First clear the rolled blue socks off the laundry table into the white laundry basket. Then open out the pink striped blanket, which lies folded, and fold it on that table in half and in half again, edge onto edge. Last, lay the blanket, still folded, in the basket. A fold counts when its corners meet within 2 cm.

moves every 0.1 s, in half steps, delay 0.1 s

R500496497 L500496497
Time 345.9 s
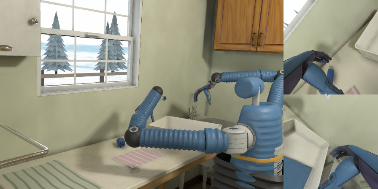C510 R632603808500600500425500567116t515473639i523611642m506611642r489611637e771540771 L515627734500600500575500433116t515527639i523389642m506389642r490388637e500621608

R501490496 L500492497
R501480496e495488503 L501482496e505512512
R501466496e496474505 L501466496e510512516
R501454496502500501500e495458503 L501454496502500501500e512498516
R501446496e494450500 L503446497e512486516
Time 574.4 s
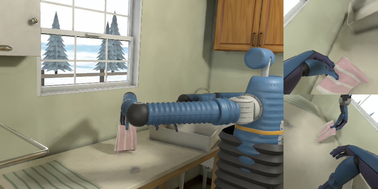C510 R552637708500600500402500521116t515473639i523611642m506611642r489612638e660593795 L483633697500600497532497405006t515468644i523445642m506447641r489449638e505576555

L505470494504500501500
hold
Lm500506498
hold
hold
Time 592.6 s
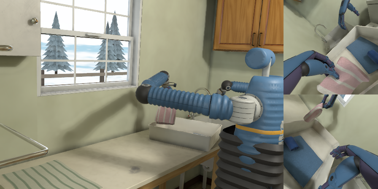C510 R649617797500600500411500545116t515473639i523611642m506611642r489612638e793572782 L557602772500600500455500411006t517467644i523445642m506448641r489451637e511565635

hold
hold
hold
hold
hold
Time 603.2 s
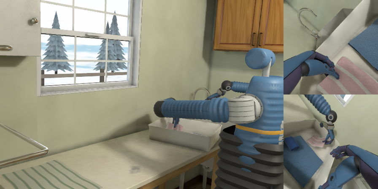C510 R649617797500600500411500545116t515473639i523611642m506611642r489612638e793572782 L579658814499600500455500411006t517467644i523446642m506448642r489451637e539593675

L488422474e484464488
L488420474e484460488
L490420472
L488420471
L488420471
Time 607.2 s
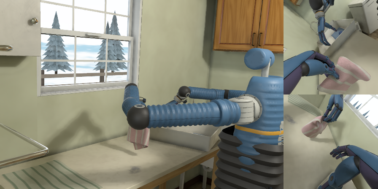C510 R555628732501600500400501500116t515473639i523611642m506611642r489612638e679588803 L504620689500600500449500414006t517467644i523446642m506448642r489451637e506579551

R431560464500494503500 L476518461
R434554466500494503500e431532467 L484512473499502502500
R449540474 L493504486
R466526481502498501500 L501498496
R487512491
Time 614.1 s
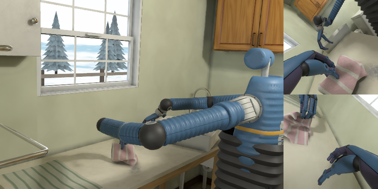C510 R523647709500600500401500514058t515504643i523577642m506577642r489578637e642600783 L480652652518594529451534420005t518467644i523445643m506448642r489451637e521589518

R469504460502518501500t500499500m500501501 L484540470492500506500e496504507
R467502461502518501500i500501500m500501500 L487538473488500508500e495502509
R467502461502518501500 L485536474488500508500e495502509
R472504465500516500500 L488534477488500508500
R478502470500512500500 L492526482489500506500
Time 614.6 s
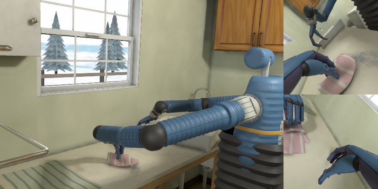C510 R513649698500600500405500530057t515506644i523577642m506577642r489578637e629602772 L475664643514596523449527418005t518467644i523445643m506448642r489451637e522589518

R489498482 L498512490
R498496496502502501500 L501502496
hold
hold
hold
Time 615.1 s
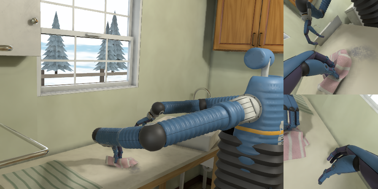C510 R509650693500600500407500537057t515506644i523577642m506577642r489578637e625603768 L472670639511598518449521417006t518467644i523445643m506448642r489451637e522590518

Lt499480498i498512495m499504498r500501499
Lt498495500i499503497m499497499r500493500
Lt497511501i500492499m500489500r500486500
Lt497516500i500489499m500486500r501489500
Lt498519500i500488500m500488501r500488500
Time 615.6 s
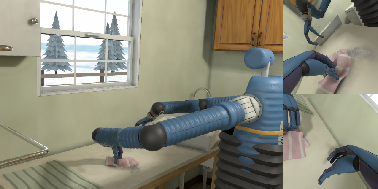C510 R509650693500600500407500537057t515506644i523577642m506577642r489578637e625603768 L472670639511598518449521417015t515471645i523442642m506441641r489441637e522590518

R503496500 Lt500510499i500494500m500495500r500494500
Lt500503500m500499500
hold
Lt500497500i500502500m500501500r500502500
Lt500493501i499504499m500502500r500505500
Lt501491501i499505499
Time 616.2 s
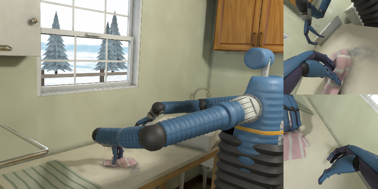C510 R509650693500600500407500537057t515506644i523577642m506577642r489578637e625603768 L472670639511598518449521417034t515483644i523434642m506434642r489434637e522590518

Lm500502499r500504500
Lt500505499i501497501m500499500r500496500
Li501496501
Lm500498501
hold
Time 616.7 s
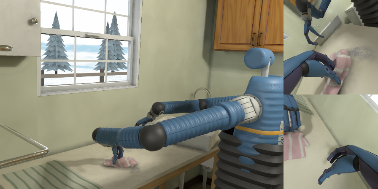C510 R509650693500600500407500537057t515506644i523577642m506577642r489578637e625603768 L472670639511598518449521417033t515482644i523434642m506434642r489434637e522590518

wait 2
Rt500503500i500497500m500497500r500496500 L503470497497498503500t500504500i500497500m500497500r500497500
Rt500504500i500495500m500495500r500495500 L500444494495496503500t500508500i500493500m500494500r500493500
Rt500504500r500495500 L494430492493496505500t500511499i500490500m500491500r500490500
Ri500499500m500499500r500497500 L489430491493494505500t500510499i500490500m500490500r500490500
Rt500511501i499495499m500497499 L484438488492488503500
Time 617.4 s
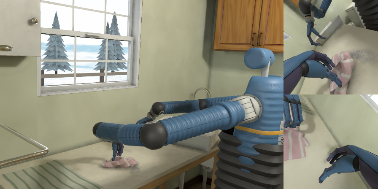C510 R509650693500600500407500537049t515509644i523573642m506573642r489573638e625603768 L471661638508599515450517415047t515490644i523427642m506428642r489427637e523587516

R501498498500502500500t500502500i500499500m500499500e492498493 L479446487493482502500
R499502492500508500500t500509501i500495499m500497499e485502484 L469450484493474502500
R494504482500514500500t500496500i500501501m500500501e475506473 L460448479493466502500
R488510471500522500500i500501501e464510459 L454446476493462502500
R482514466500528500500i500502501 L453448475493462502500
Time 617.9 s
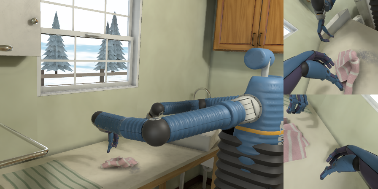C510 R508651691500600500409500542038t515517645i523569641m506571641r489572637e623603766 L463647634504599509467510406060t515496643i523421642m506421642r489420637e525582512

R479516460500532500500 L453446475492462503500
R479518458500532500500 L452446477492462503500
R480518456500534500500 L455448479493464502500
R480516459500534500500 L459452480493468502500
R480516459500534500500e455510424 L469460484493476502500
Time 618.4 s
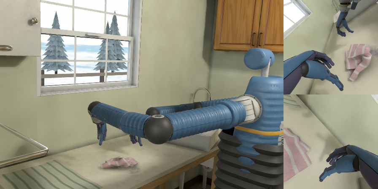C510 R502656681501600499425501566044t515512645i523571642m506571642r489572637e612608751 L450635627501600503501503400060t515496643i523421642m506421642r489420637e526578509

R480516459500532500500e452490427 L481472489496484502500
R482514460500530500500e454474434 L491484495499492502500
R485514466502526501500e463486439
R488508477502520501500
R493504486500512500500 L504494501
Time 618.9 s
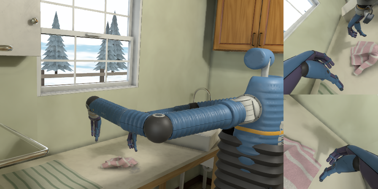C510 R496661671501600498446502584044t515512645i523571642m506571642r489572637e602606736 L444630624500600500514500401060t515496643i523421642m506421642r489420637e526577510

R500500494500506500500
hold
hold
R503496500
hold
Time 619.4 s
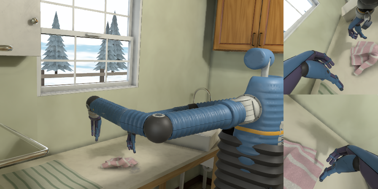C510 R495662669501600499452502587044t515512645i523571642m506571642r489572637e601607732 L444629624500600500514500401060t515496643i523421642m506421642r489420637e526577509

hold
R495518493498500499500t500499500i500501500
R488542487496500499500
R489552485496500499500
R492548491 L503496500
R498538496e495516475
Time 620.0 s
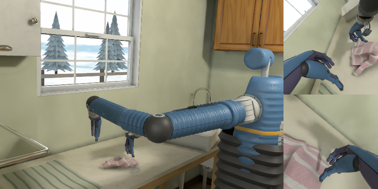C510 R493670666502600497452504587045t515511645i523572642m506571642r489572637e600611728 L444629624500600500514500401060t515496643i523421642m506421642r489420637e526577509

R503526500
R504510501
hold
Rt500501500
hold
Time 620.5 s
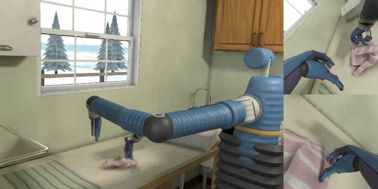C510 R492676666502600496451504587046t515511644i523571642m506571642r489572637e600613726 L444629624500600500514500401060t515496643i523421642m506421642r489420637e526577509

Rt500501499
Rt500503500i500497500m500496500r500496500
R503504500498500499500t500505500i500495500m500495500r500495500
Rt500505500m500495500r500495500
R504502501498500499500t500505500i500496500m500495500r500495500
R504502501498500499500t500505500i500496500m500495500r500495500
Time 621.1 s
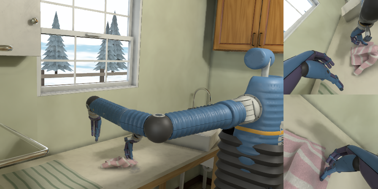C510 R492676666502600496451505587037t515514644i523567642m506566642r489567637e600613726 L444629624500600500514500401060t515496643i523421642m506421642r489420637e526577510

R504504501498500499500t500505500i500496500m500495500r500495500
R504502501498500499500t500505500i500496500m500495500r500495500
R504502501497500497500t500505500i500496500m500495500r500495500
Rt500505500i500496500m500495500r500495500
R504502501496500499500t500505500i500496501m500495500r500495500
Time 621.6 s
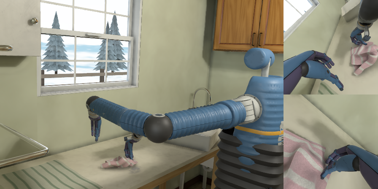C510 R492676666504600494452507587027t515519644i523562642m506560642r489559638e601613726 L444629624500600500514500401060t515496643i523421642m506421642r489420637e526577510

R504502501496500499500t500505500i500496501m500495500r500495500
R503504500497500497500t500505500i500496500m500494500r500495500
Rt500505500i500495500m500494500r500495500
R504504498t500505500i500495500m500494500r500495500
Rt500505500m500494500r500495500
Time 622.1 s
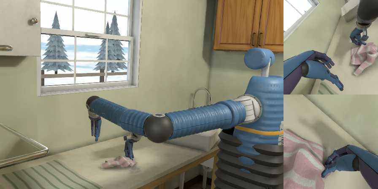C510 R492676666505600492452509587015t514524644i523555642m506552642r489551638e601614726 L444629624500600500514500401060t515496643i523421642m506421642r489420637e526577509

Rt500505500i500496501m500494500r500495500
Ri500496500m500494499r500495500
Ri500496500m500494499r500495500
Rt500505499i500495500m500495499
Rt500505500
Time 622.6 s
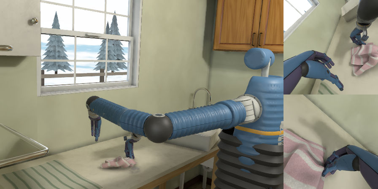C510 R492676666505600492452510587006t515526644i523549642m506545643r489543638e601614726 L444629624500600500514500401060t515496643i523421642m506421642r489420637e526577509

Rt500499500i500496500
Rt500498500i500496500
Rt500499500i500496500
Rt500506500i500499499
Rt500512500i499498498m500497499
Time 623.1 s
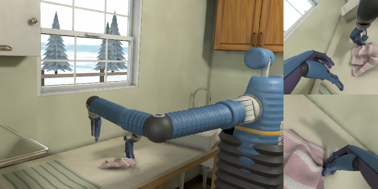C510 R492676666505600491452510587001t515526644i523543642m506542642r489542638e601614726 L444629624500600500514500401060t515496643i523421642m506421642r489420637e526577509

Rt501516499i498496497m500496498
hold
hold
R504482501t500515499i499494497
R504462501
R503450500
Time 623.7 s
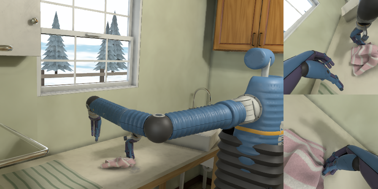C510 R492675666505599491452510587000t515530644i522544642m506543642r489542638e601614727 L444629624500600500514500401060t515496643i523421642m506421642r489420637e526577510

R503452500m500495497e490476494
R503468500
hold
R504496501t500515499i498493497
hold
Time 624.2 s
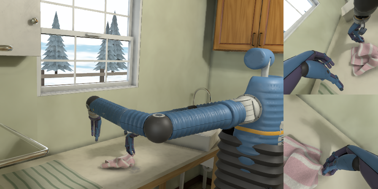C510 R492667666505600492452510587000t515530644i523544642m507542642r489542638e600610728 L444629624500600500514500401060t515496643i523421642m506421642r489420637e526577509

Rm499495498
hold
hold
R503494500
hold
hold
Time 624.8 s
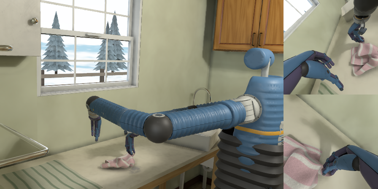C510 R492667666505600491452510587000t515530644i523544642m506542643r489542638e600609728 L444629624500600500514500401060t515496643i523421642m506421642r489420637e526577509

hold
R504474501502498501500
R504452501503496503500e491472498
R504432501503494503500e486440507
R504426501503492503500e485428508
R503422503503492503500e489438506
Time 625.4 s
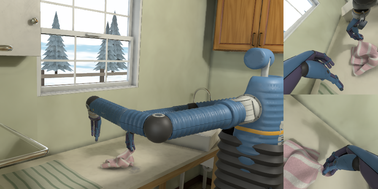C510 R493659666504600493449508586000t515530644i523544642m506542643r489542638e599603730 L444629624500600500514500401060t515496643i523421642m506421642r489420637e526577509

R503422503503492503500
R503422503503492503500e492450501
R505422504504492501500e492426503
R506420508504492501500e492426503 Le498498506
R506422511503494503500e496448502
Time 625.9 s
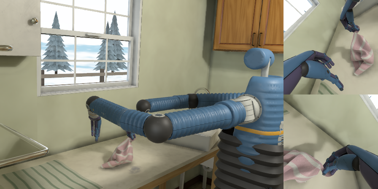C510 R493639667502600497443504582000t515530644i523544642m506542643r489542638e598586735 L444629624500600500514500401060t515496643i523421642m506421642r489420637e526577509

R507424514503494503500e499458502
R510424516503492503500e499440504 L504496501
R509420521502492501500e504424511
R510422525500494500500e508438512
R512416529500494500500e512440513 Le498506506
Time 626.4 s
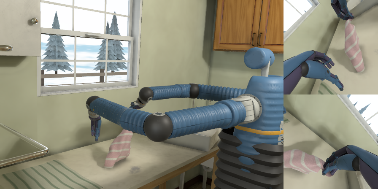C510 R494620671500600500438500578000t515530644i523545642m506542643r489542638e600569740 L444630624500600500514500401060t515496643i523421642m506421642r489420637e526577509

R512416532500494500500e515424513
R514426536500494500500e515434510
R511416536500494500500e515446510
R514420536500494500500e514462512
R514422536500494500500e518446510
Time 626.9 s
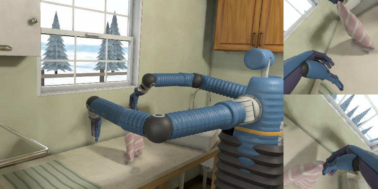C510 R496599680500600500433500575000t515530644i523545642m506542643r489542638e605551746 L444630624500600500514500401060t515496643i523421642m506421642r489420637e526578509

R514422536500494500500e522434508
R514422536500496500500e520446507
R514420536500496500500e518462507
R513422537498494499500e518468507
R513422537500494500500
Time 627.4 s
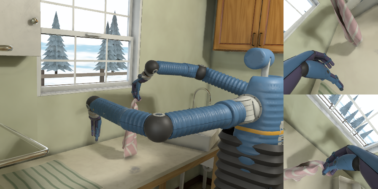C510 R499580689500600500430500571000t515530644i523545642m506542643r489542638e613537752 L444629624500600500514500401060t515496643i523421642m506421642r489420637e526577509

R514422536500494500500
R512426532
R512436529499496502500
R510450522
R508464518500498500500e504484495
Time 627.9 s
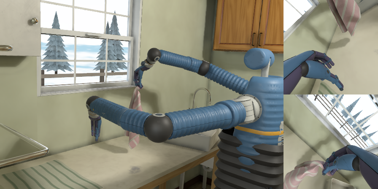C510 R501561698500600500426500568000t515530644i523545642m506542643r489542638e619529756 L444629624500600500514500401060t515496643i523421642m506421642r489420637e526577509

R505480507e496488489
R504490501e492500491
hold
hold
hold
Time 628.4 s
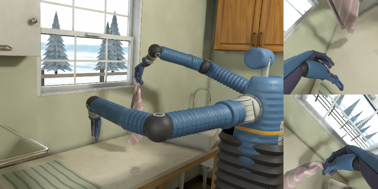C510 R502557700500600500426500567000t515530644i523545642m506542643r489542638e620527756 L444629624500600500514500401060t515496643i523421642m506421642r489420637e526577509

hold
hold
hold
hold
hold
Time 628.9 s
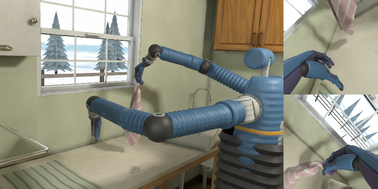C510 R502557700500600500426500567000t515530644i523545642m506542643r489542638e620527756 L444629624500600500514500401060t515496643i523421642m506421642r489420637e526577509

hold
hold
hold
hold
hold
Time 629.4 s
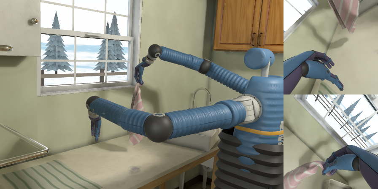C510 R502557700500600500426500567000t515530644i523545642m506542643r489542638e620527756 L444629624500600500514500401060t515496643i523421642m506421642r489420637e526577509

hold
hold
hold
hold
hold
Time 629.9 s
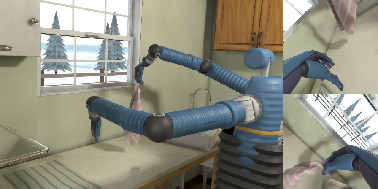C510 R502557700500600500426500567000t515530644i523545642m506542643r489542638e620527756 L444629624500600500514500401060t515496643i523421642m506421642r489420637e526577509

hold
hold
hold
hold
hold
